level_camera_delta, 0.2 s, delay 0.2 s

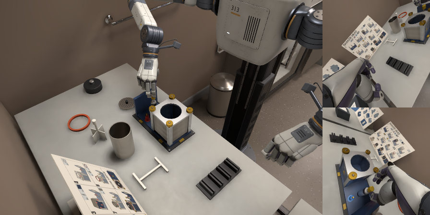R -55 631 717, 0 100 -1, -18 -1 -98, 30, tips 15 24 124, 23 69 125, 7 70 126, -10 40 66, -21 39 59. L 315 580 359, 0 100 0, 97 0 25, 20, tips 17 -23 106, 17 -72 108, 6 -44 74, -10 -40 66, -22 -39 59. Base. Camera 1678, -2 71 70, 100 3 0

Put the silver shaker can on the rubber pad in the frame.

R498487499500500500526t500482500i500518500m500518500r500500500l500500500 L500500500500500500499t500500501i500500500m500501500r500500500l500500500 B500500500
